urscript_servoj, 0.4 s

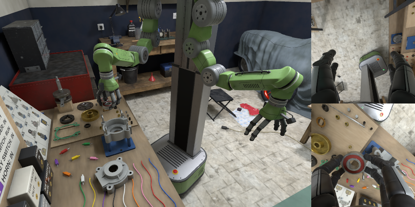R joints -22 1 57 54 122 146 37, 507 -21 177, 0 0 -100, -29 96 0, 49, tips 18 -56 148, 18 9 147, -18 9 147, -18 -55 146. L joints 85 -18 54 75 58 -145 121, 114 573 127, 0 0 -100, 85 -53 0, 126, tips 18 74 147, 18 -74 147, -18 -74 147, -18 74 147. Torso joints 770. Base. Camera 864 680 645, -58 -62 -52, -73 69 -1
servoj([-0.3901, 0.0115, 1.0019, 0.9374, 2.1244, 2.5451, 0.6467]) # right
rq_move(157) # right
set_thumb([0.018, -0.056, 0.148]) # right
set_index([0.018, 0.009, 0.147]) # right
set_middle([-0.018, 0.009, 0.147]) # right
set_ring([-0.018, -0.055, 0.146]) # right
servoj([1.4851, -0.3075, 0.9390, 1.3135, 1.0064, -2.5239, 2.1077]) # left
rq_move(0) # left
set_thumb([0.018, 0.074, 0.147]) # left
set_index([0.018, -0.074, 0.147]) # left
set_middle([-0.018, -0.074, 0.147]) # left
set_ring([-0.018, 0.074, 0.147]) # left
set_torso([0.770])
set_base([0.000, 0.000, 0.0000])

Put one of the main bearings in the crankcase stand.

servoj([-0.4919, 0.1480, 0.9826, 0.7789, 2.1917, 2.4597, 0.2693]) # right
rq_move(186) # right
set_thumb([0.017, -0.053, 0.148]) # right
set_index([0.018, 0.003, 0.144]) # right
set_middle([-0.018, 0.004, 0.144]) # right
set_ring([-0.018, -0.047, 0.147]) # right
